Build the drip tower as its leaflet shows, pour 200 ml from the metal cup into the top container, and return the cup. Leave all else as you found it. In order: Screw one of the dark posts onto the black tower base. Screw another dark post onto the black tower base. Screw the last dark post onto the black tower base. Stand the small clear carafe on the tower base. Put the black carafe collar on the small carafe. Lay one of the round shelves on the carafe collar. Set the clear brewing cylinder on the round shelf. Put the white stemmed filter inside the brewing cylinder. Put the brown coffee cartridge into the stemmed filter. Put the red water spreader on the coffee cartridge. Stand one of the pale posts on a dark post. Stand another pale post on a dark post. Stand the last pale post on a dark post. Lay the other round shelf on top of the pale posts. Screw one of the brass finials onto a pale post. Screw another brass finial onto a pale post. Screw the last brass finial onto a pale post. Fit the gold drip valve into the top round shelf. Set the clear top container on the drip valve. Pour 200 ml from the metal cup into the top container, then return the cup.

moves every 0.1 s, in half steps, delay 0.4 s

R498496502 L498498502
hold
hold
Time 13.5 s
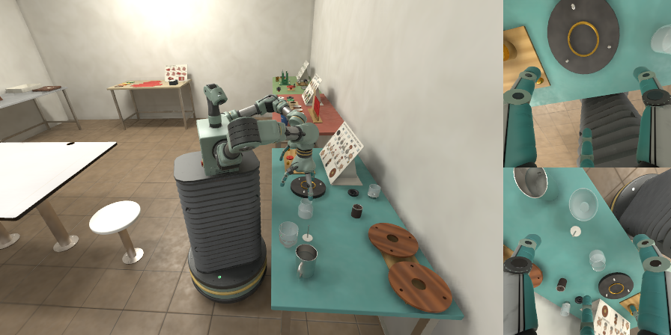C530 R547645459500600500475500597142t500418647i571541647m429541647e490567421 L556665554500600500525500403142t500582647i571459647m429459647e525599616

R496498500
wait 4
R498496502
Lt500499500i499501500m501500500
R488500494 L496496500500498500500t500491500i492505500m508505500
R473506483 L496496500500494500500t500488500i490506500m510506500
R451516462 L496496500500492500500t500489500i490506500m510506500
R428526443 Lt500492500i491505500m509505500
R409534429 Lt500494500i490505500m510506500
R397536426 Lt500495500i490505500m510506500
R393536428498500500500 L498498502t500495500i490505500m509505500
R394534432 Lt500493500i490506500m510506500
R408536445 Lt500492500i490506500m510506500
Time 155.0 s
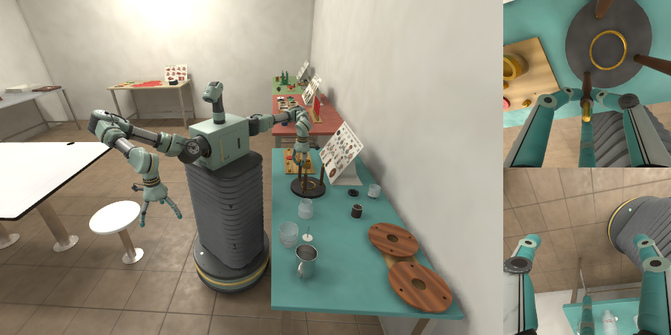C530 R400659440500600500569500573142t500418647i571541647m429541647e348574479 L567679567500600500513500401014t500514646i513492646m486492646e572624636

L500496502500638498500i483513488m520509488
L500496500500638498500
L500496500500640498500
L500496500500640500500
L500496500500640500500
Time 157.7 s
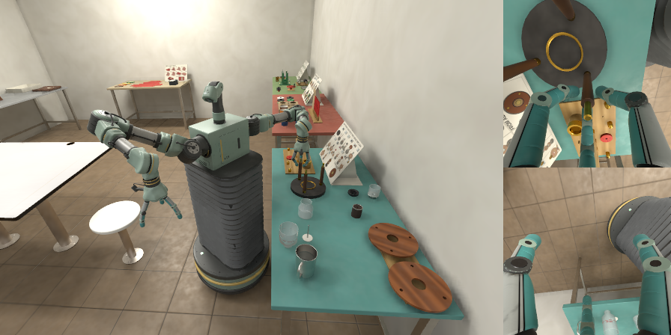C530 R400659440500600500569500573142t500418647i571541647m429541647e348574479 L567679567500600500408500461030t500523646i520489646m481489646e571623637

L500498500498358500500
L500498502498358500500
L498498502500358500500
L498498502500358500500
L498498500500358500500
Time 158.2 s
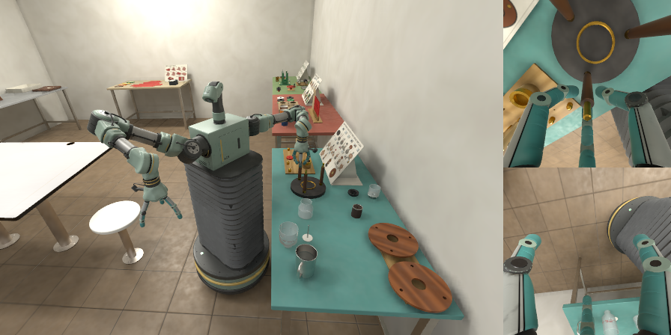C530 R400659440500600500569500573142t500418647i571541647m429541647e348574479 L567679567500600500486500401030t500523646i520489646m481489646e571623637

L498498500500356500500
L498498502500356500500
L498498502500358500500
L500498502500358500500
L500498502500358500500e502498500
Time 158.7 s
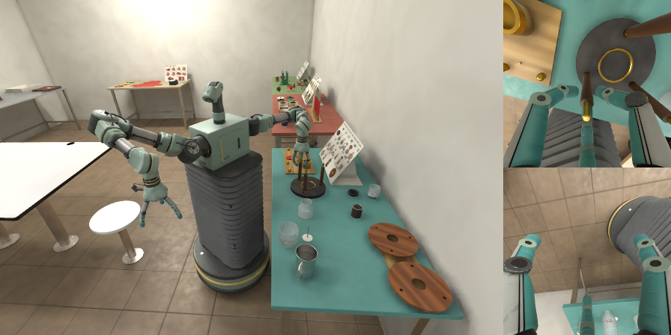C530 R400659440500600500569500573142t500418647i571541647m429541647e348574479 L567679567500600500578500437030t500523646i520489646m481489646e571624637

L500498500500358500500
L498498500500358500500
L498498500500364500500t500496500i497501500m503501500
L498498502500402500500i496502500m503502500
L498498502500446500500t500495500m503502500
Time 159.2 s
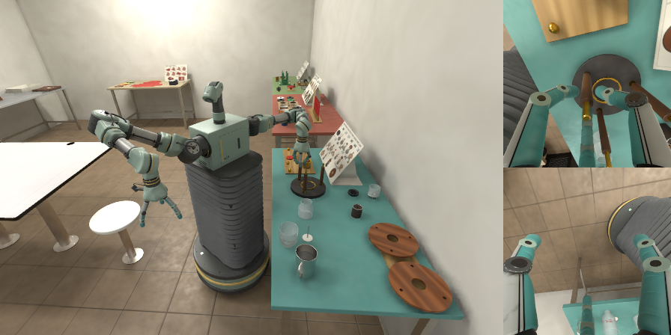C530 R400659440500600500569500573142t500418647i571541647m429541647e348574479 L567679567500600500594500534030t500523646i520489646m481489646e571626637

Lt500495500i496502500m504502500
Lt500496500i496502500
Lt500495500i496502500m504502500
Lt500501500i496502500m504502500
Lt500499499i499501499m501501499
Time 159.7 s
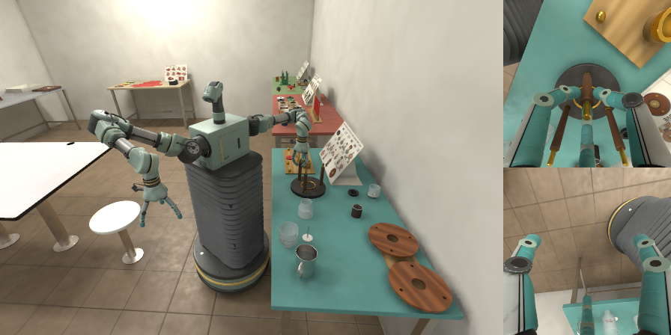C530 R400659440500600500569500573142t500418647i571541647m429541647e348574479 L567679567500600500548500588023t500519646i517490646m483490646e571626637

Lt500490495i488507493m511507493
L500498502500524500500t500480490i478513485m522512485
L500498502500568500500t500475486i471516478m528516479
L500496502498612498500t500477486i472516479
L498496500498636498500
L498496500500642500500i473517479
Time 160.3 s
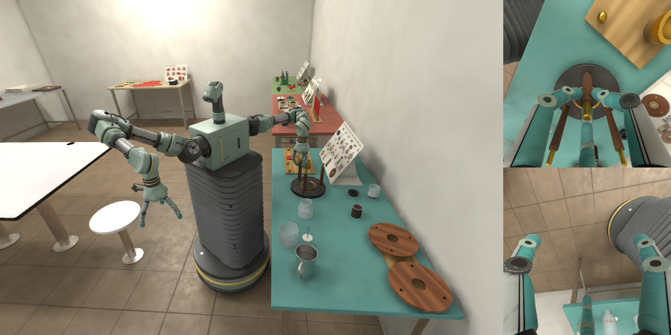C530 R400659440500600500569500573142t500418647i571541647m429541647e348574479 L567679567500600500546500589015t500516646i514492646m486493646e571626637

L498496500500644500500t500479487
L498496500500644500500
L498496500500644500500
L498496500500644500500
L498496502500644500500
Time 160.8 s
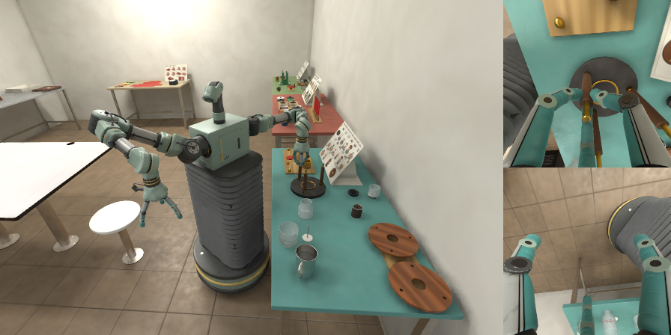C530 R400659440500600500569500573142t500418647i571541647m429541647e348574479 L567679567500600500596500528013t500514646i513492646m487493645e571625637

Re500502498 L498496502500646500500e500488502
L498496502500646500500
L498496502500644500500
L500496502500644500500
L500496502498644500500
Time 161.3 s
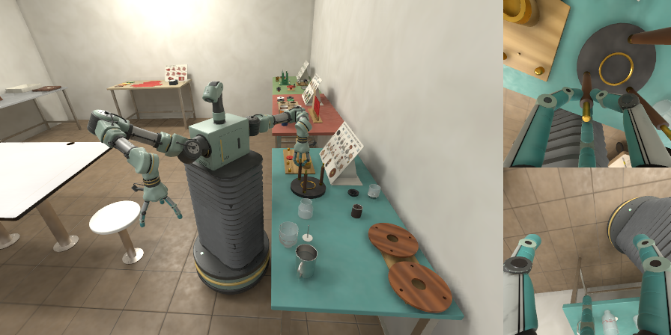C530 R400659440500600500569500573142t500418647i571541647m429541647e348574479 L567679567500600500572500431013t500514646i513492646m487493645e571625637

L500496502500644500500
L500496502500628500500m528514480
L500496502500598500500
L500496502500568500500
L500496502500550500500
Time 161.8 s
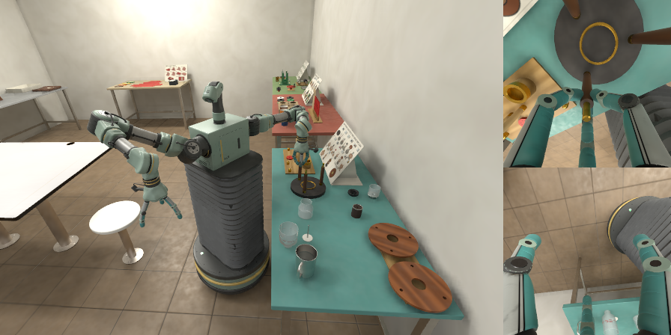C530 R400659440500600500569500573142t500418647i571541647m429541647e348574479 L567679567500600500477500403013t500514646i513492646m487493645e571623637

L500496502500546500500
L500496502500544500500
L500496502500544500500
L500496502500544500500
L500496502500544498500
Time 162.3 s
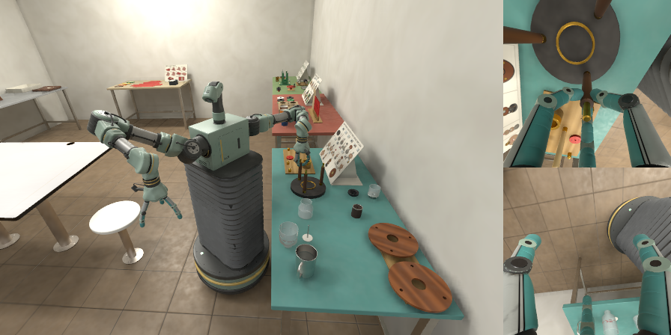C530 R400659440500600500569500573142t500418647i571541647m429541647e348574479 L567679567500600500424500435013t500514646i513492646m487493645e571623637

L500496502500544498500
L500496502500544500500
L500496502500546500500
L500496502500546500500
L500496502500546500500i475518480m529513480
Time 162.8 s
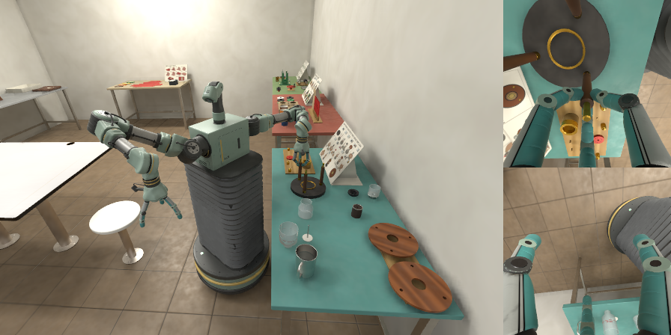C530 R400659440500600500569500573142t500418647i571541647m429541647e348574479 L567679567500600500407500463013t500514646i513492646m487493645e571623637

L500496502500540500500
L500496502500530500500
L500496502500522500500i476520480m530511479
L500496502500516500500
L500496502498516500500
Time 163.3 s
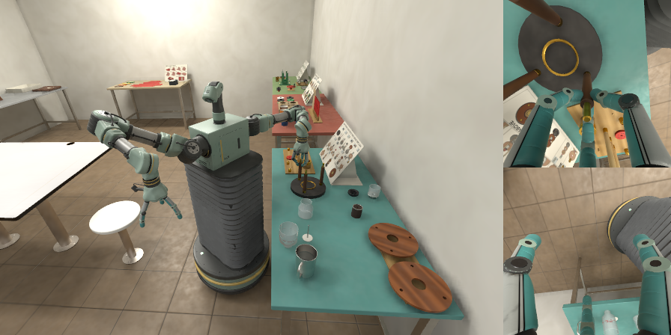C530 R400659440500600500569500573142t500418647i571541647m429541647e348574479 L567679567500600500400500495013t500514646i511491645m486494645e571623637

L500496502498514498500i478522480m531510479
L500496502500516498500
L500496502500514498500
L500496502500516500500t499478487i478523480m531508479
L498498502500500500500
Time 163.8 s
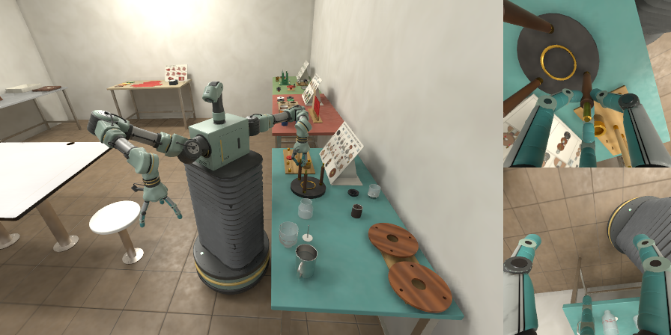C530 R400659440500600500569500573142t500418647i571541647m429541647e348574479 L567679567500600500401500510013t500514646i510490645m486495645e571623637

Lt499478487i479524480m532508479
hold
hold
Lt499478487i479525480m532507480
hold
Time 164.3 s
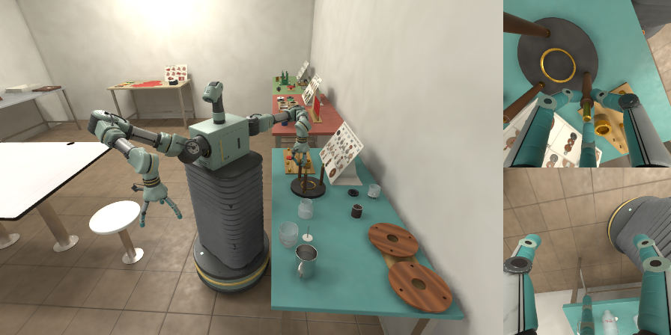C530 R400659440500600500569500573142t500418647i571541647m429541647e348574479 L567679567500600500401500517013t500514646i511490645m486495645e571623637

L500498502500506500500
L500498502500512500500t499478487i479526479m532507479
L500498502500518500500
L500498502500520500500
L500498500500516500500t499478487i480527479m533506479
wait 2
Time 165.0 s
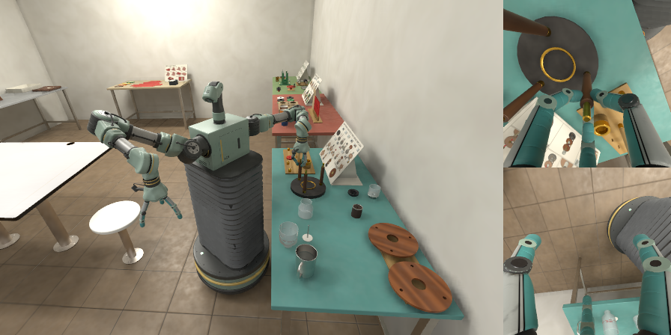C530 R400659440500600500569500573142t500418647i571541647m429541647e348574479 L567679567500600500402500517013t500514646i511490645m486494645e571623637

hold
L498498502t499478487i480528479m533505479
Lt499481489i479522481m529504483
Lt500492496i492511494m512503494
Lt500501500i501500500m499500500
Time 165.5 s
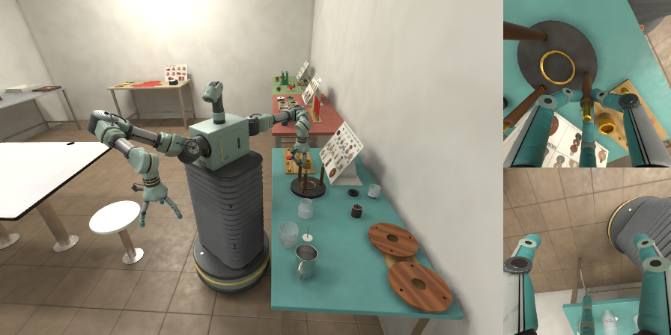C530 R400659440500600500569500573142t500418647i571541647m429541647e348574479 L567679567500600500403500526013t500514646i511491645m486494645e571623637

Lt500502500i502499500m499499500
Lt500503500i503499500m498498500
Lt500503500i503499500m497498500
Lt500506500i506498500m495495500
Li506499500
Lm497496501
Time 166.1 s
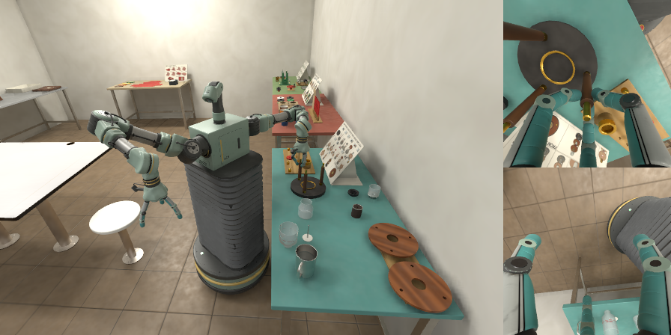C530 R400659440500600500569500573142t500418647i571541647m429541647e348574479 L567679567500600500404500526017t500516646i513489646m484494646e571623637

Lt500502501i503500501
hold
Lt500501500
hold
hold
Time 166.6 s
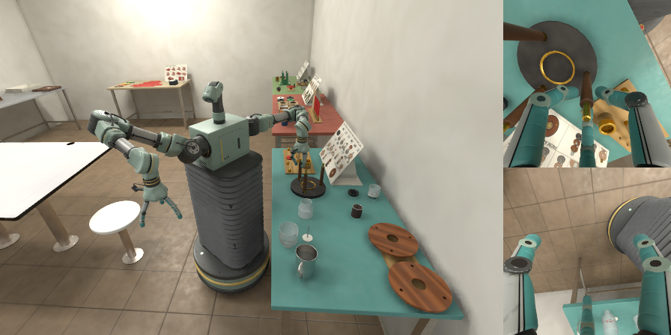C530 R400659440500600500569500573142t500418647i571541647m429541647e348574479 L567679567500600500404500527031t500523647i520488646m479488646e571623637

hold
L500480500
L500462500
L498444500
L498436500
L498432498
L498428488
L495432462
L494436430t500505500i504498500m496498500
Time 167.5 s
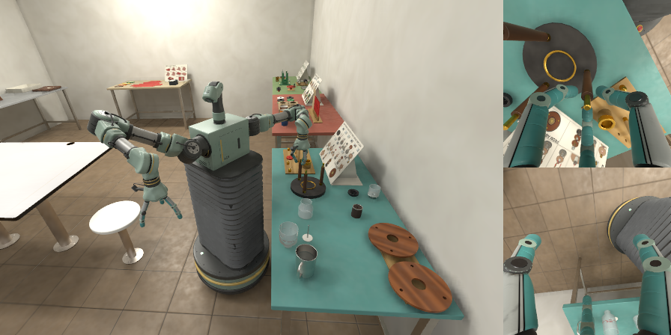C530 R400659440500600500569500573142t500418647i571541647m429541647e348574479 L567673567500600500404500527032t500524646i521487647m479488647e571622637

L492452396t500513500i511494500m489493500
L492466374t500520500i518491500m483490500
L491488364i515492500
L491504362
L491522364498502498500t500503500
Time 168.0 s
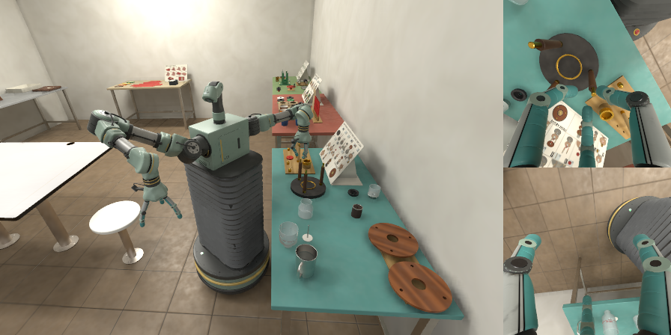C530 R400659440500600500569500573142t500418647i571541647m429541647e348574479 L567660560500600500404500527036t500526646i522487647m478487647e575617629

L491534368
L489548370
L488556374
L486564376
L486566380
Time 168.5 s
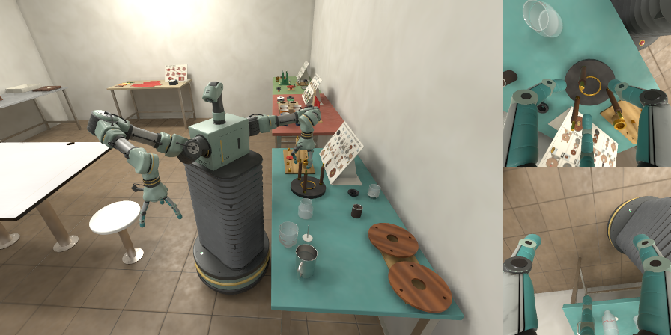C530 R400659439500600500569500573142t500418647i571541647m429541647e348574479 L565659531500600501404500527072t500544646i538478647m462478647e585614600

L484572386
L486574398
L489568422
L494556450
L497536476
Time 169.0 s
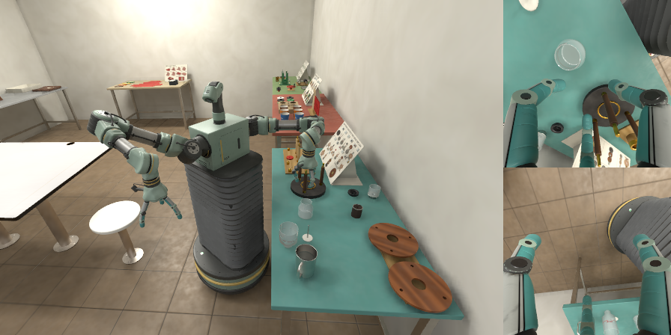C530 R400659439500600500569500573142t500418647i571541647m429541647e348574479 L563670507500600501404500527073t500544646i539478647m462478647e585620573

hold
hold
hold
hold
hold
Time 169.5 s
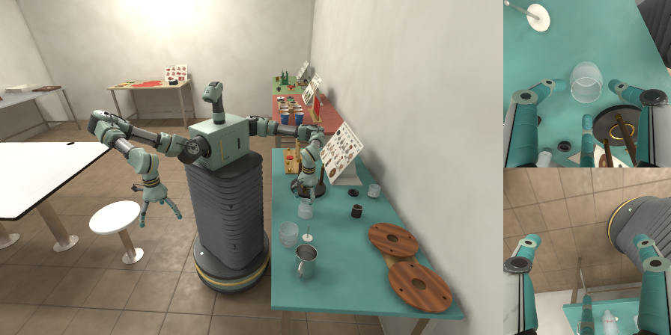C530 R400659439500600500569500573142t500418647i571541647m429541647e348574479 L561684491501600500404500527073t500544646i539478647m462478647e581627558

hold
L500496504
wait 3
L502510504
L504524504
L504536504
L502538502
L500534502
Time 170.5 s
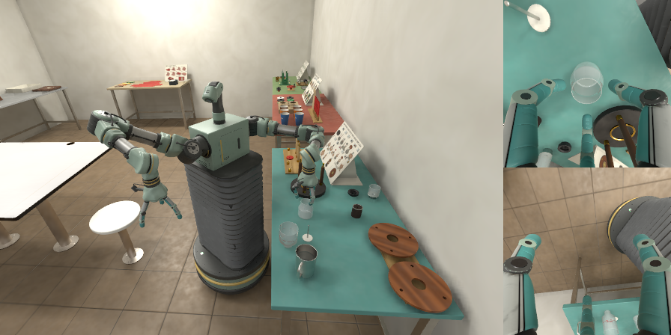C530 R400659439500600500569500573142t500418647i571541647m429541647e348574479 L561684491501600500404501528073t500544646i539478647m462478647e581628558

L498526502
L498514502
L500506502
hold
hold
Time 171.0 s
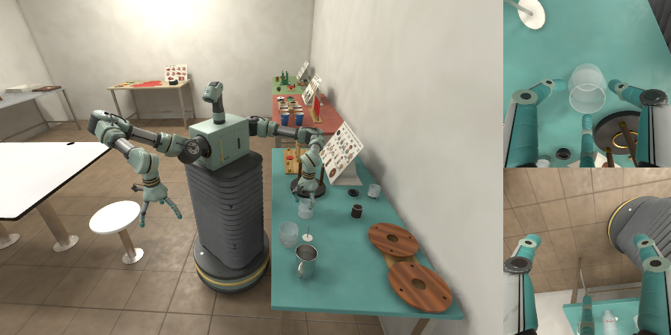C530 R400659439500600500569500573142t500418647i571541647m429541647e348574479 L562691491501600500404501527073t500544646i539478647m462478647e581632558

Lt500492500i492504500m507504500
Lt500488500i489506500m511506500
Lt500488500i489506500
Lt500496500i495503499m505503499
Lt500489497i486508495m515508495
Lt500480492i475514488m525515488
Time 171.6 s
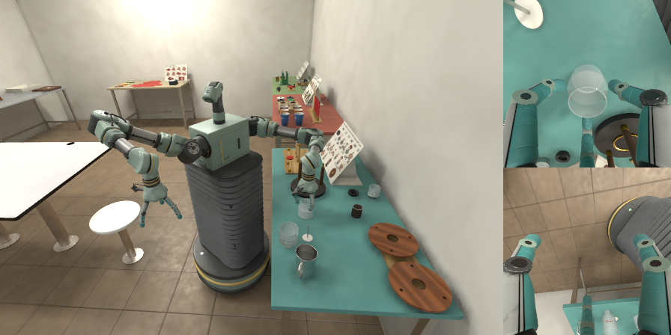C530 R400659439500600500569500573142t500418647i571541647m429541647e348574479 L562693491501600500404501528073t500544646i538478647m462478647e581633559

Lt500478491i474515487m527516487
Lt500480492i476514488m525515488
Lt500482493i477513489m524514489
Li477513490
Li478513490
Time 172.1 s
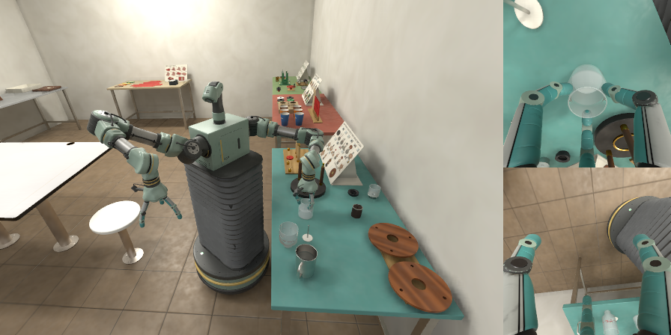C530 R400659439500600500569500573142t500418647i571541647m429541647e348574479 L562693491501600500404501527050t500533646i528484646m471483646e581633559

hold
L498494502t500483494m523514489
L500476504
L502454506e502480500
L512424514
L525404525
L546398542
L562404562
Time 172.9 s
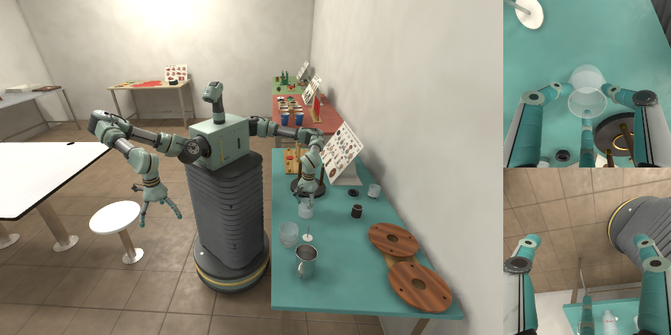C530 R400659439500600500569500573142t500418647i571541647m429541647e348574479 L562692491501600500404501527049t500532646i528484646m471483646e581633559

L579422579
L589438591
L590454601e512470602
L586460607i478512491e508482602
L568462612e502482606
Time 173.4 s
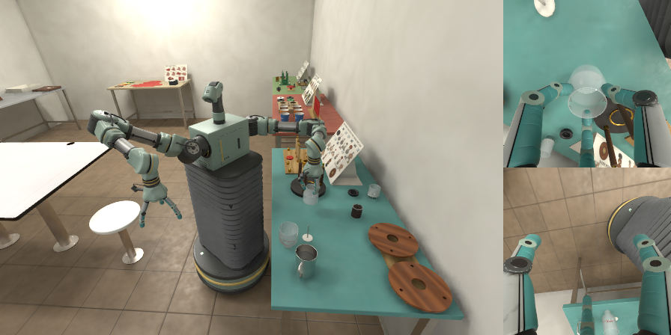C530 R400659439500600500569500573142t500418647i571541647m429541647e348574479 L568675497501600500404501528049t500532646i528484646m472483646e583621565

L546456616e496476606
L514448618e490474606
L484440617
L464442605
L455454594
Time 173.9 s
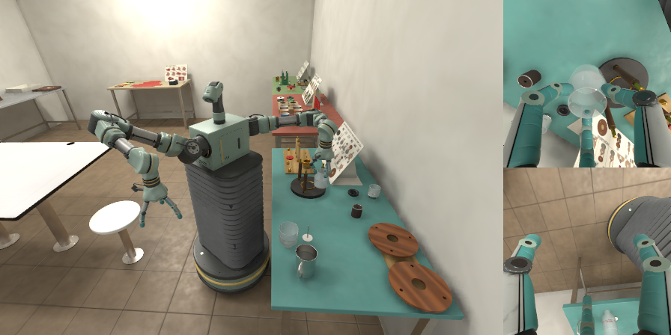C530 R400659440500600500569500573142t500418647i571541647m429541647e348574479 L586665517500600499404501527049t500532646i528484646m472483646e586615587

L457484576
L462516561
L472560545
L477594535
L485618525
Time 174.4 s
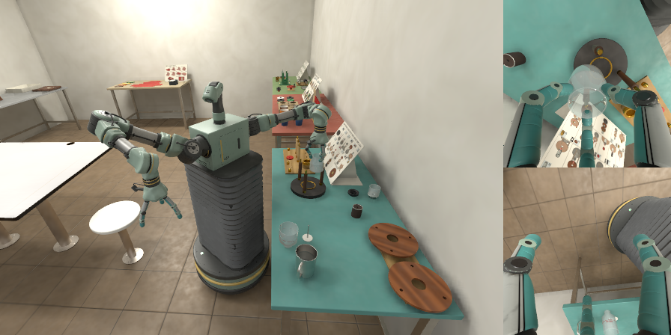C530 R400659440500600500569500573142t500418647i571541647m429541647e348575479 L583653542501600499404501528049t500532646i528484646m472483646e582610609

L489622516
L494604510i478511491m522515490
L496578504
L498546502
L498520502
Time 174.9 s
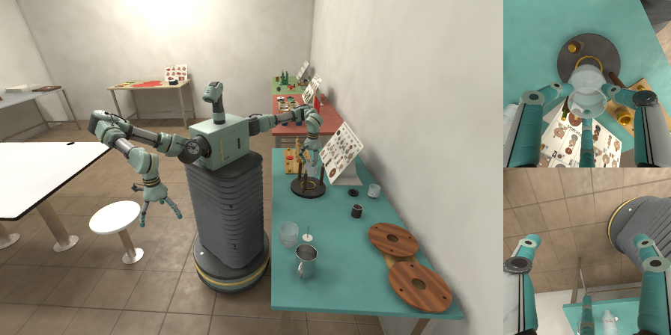C530 R400659440500600500569500573142t500418647i571541647m429541647e348575479 L578666549501600500404501528049t500532646i528484646m472483646e580617619

hold
hold
L498498502
L498502500
L500506500
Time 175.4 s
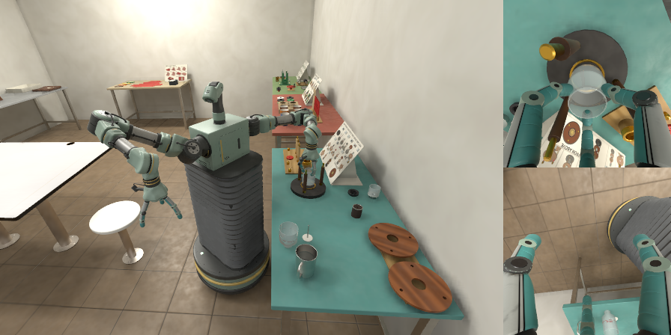C530 R400659440500600500569500573142t500418647i571541647m429541647e348575479 L577683550501600500404501527049t500532646i527483646m471484646e580624621

L500510500
L500512502
L500512502
L500512500
L500510500
L500510500
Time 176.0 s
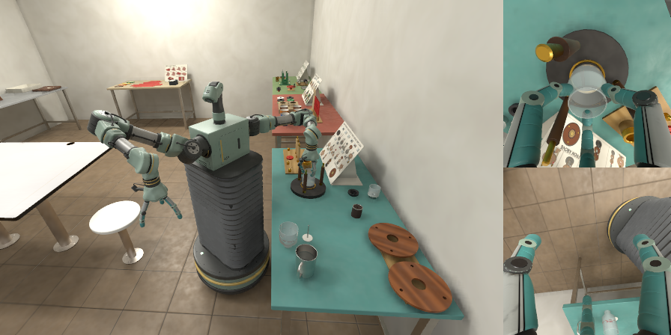C530 R400659440500600500569500573142t500418647i571541647m429541647e348575479 L577684550501600500404501527049t500532646i527483646m471484646e580624621

L500508502
L498506502
L498506502
L498504502
hold
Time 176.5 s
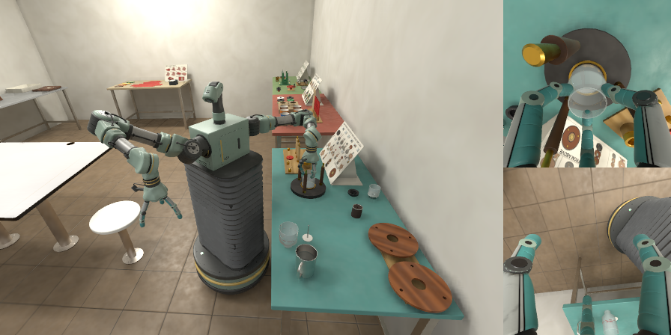C530 R400659440500600500569500573142t500418647i571541647m429541647e348575479 L577687550501600500404501527049t500532646i527483646m471484646e580625620

Li479513491m523514490
hold
hold
L500498502
hold
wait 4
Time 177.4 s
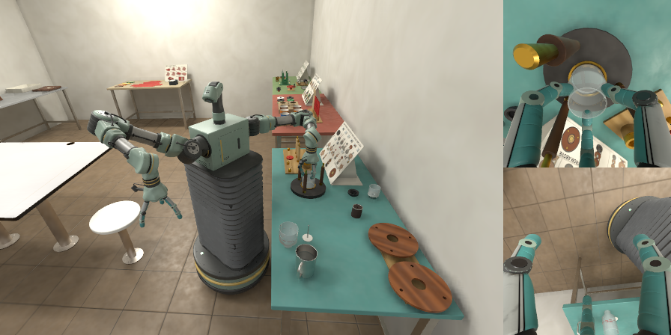C530 R400659440500600500569500573142t500418647i571541647m429541647e348575479 L577688550501600500404501527049t500532646i528484646m471484646e580626620

hold
hold
Lt500487496i484509494m518511493
Lt500495499i494503499m506504499
Lt500501500i501500500m499500500
Lt500502500i502499500m498499500
Lt500503500i503499500m497499500
Lt500504500i503498500m497498500
Lt500506500i506497500m495497500
Li505497500
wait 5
